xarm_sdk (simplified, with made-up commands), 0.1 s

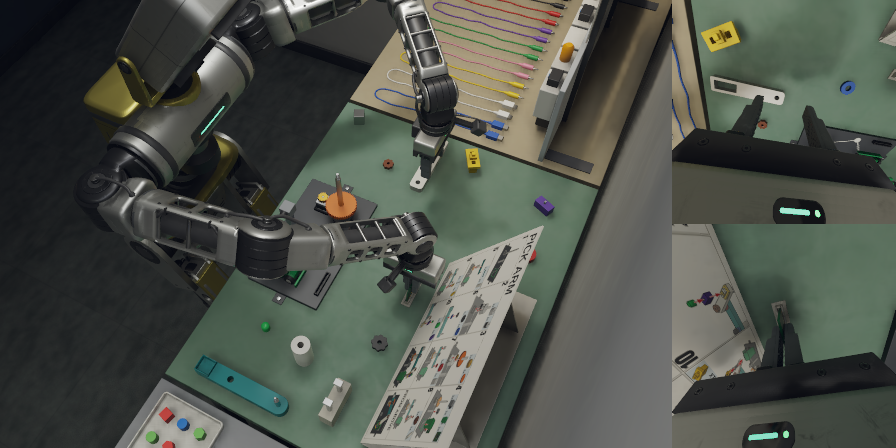R 521 6 35, 0 0 -100, -100 -1 0, 5. L 450 250 122, 0 0 -100, 1 -100 0, 56. Base. Camera 739 -546 1231, -31 43 -85, 88 48 -7
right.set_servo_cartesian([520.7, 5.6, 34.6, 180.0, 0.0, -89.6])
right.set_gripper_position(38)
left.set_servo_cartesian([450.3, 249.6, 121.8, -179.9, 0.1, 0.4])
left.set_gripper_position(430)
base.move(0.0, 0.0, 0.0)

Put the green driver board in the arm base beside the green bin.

right.set_servo_cartesian([520.1, 4.8, 46.6, 179.9, 0.0, -89.6])
right.set_gripper_position(0)
